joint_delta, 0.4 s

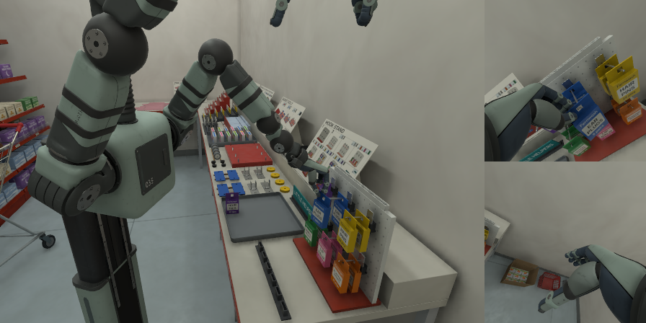R joints 154 -3 -1 24 29 -93 -27, 526 -212 1554, 0 0 -100, 100 0 0, 81, tips 13 -10 103, 18 89 104, 3 89 105, -11 90 102. L joints 147 -14 -4 116 4 11 45, 559 203 1107, 21 -16 -96, -84 -53 -10, 0, tips 13 -32 104, 20 -45 105, 5 -42 105, -8 -36 49. Torso joints 840. Base. Camera 545 -596 1523, -26 89 -38, 96 28 0

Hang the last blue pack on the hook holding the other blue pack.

R500500501502502501499500 L496511497501493517472500t500495498i500502499m500503499r500500500
